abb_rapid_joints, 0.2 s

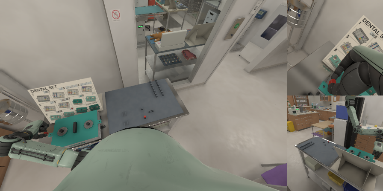R joints -73 34 76 -32 -85 51, 372 626 981, 5 1 -100, 95 32 5, 2, tips 19 41 148, 22 70 150, 8 54 76, -13 51 67. Torso joints 730. Base. Camera 101 -7 1699, 57 -6 -82, -11 -99 0
MoveAbsJ [-73.2,33.6,75.7,-31.9,-84.9,50.5], vmax, fine, tool0;
g_MoveTo 1.8;
Set_thumb [19.3,41.4,148.2];
Set_index [21.6,70.3,149.8];
Set_middle [8.0,54.4,76.2];
Set_ring [-13.5,51.4,67.5];
Set_torso [730.0];
Set_base [0.0,0.0,0.0];

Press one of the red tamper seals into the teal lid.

MoveAbsJ [-73.1,33.1,73.7,-31.9,-82.2,52.0], vmax, fine, tool0;
g_MoveTo 0.0;
Set_thumb [21.4,57.4,143.2];
Set_index [24.2,54.5,144.0];
Set_middle [7.9,53.5,76.6];
Set_ring [-13.4,51.0,67.6];
